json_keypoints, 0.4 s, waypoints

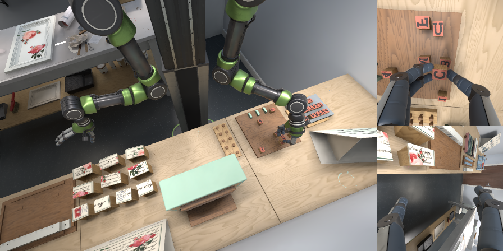R 218 -595 1082, 26 -72 -65, 22 -61 76, 126, tips 0 -75 146, 12 74 147, -12 74 147. L 330 448 932, -3 -1 -100, 99 15 -3, 23, tips 0 20 145, 12 -21 146, -12 -20 146. Base. Camera 611 -22 1799, -46 -2 -89, 15 98 -10
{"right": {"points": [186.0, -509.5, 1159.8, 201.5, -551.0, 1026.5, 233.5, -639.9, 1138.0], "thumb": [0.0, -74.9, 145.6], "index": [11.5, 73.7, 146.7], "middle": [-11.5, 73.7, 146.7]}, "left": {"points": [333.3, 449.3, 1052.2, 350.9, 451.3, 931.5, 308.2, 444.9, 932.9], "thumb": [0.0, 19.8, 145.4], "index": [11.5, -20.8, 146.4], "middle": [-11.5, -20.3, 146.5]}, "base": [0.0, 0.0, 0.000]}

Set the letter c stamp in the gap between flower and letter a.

{"right": {"points": [186.3, -508.9, 1160.2, 201.7, -550.4, 1026.8, 233.7, -639.3, 1138.3], "index": [11.5, 73.6, 146.8], "middle": [-11.5, 73.6, 146.8]}, "left": {"points": [256.4, 607.5, 1052.5, 265.7, 608.6, 932.0, 237.3, 603.8, 933.3], "thumb": [0.0, 11.1, 142.5], "index": [11.5, -14.0, 144.4], "middle": [-11.5, -13.0, 144.6]}, "base": [0.0, 0.1, 0.000]}
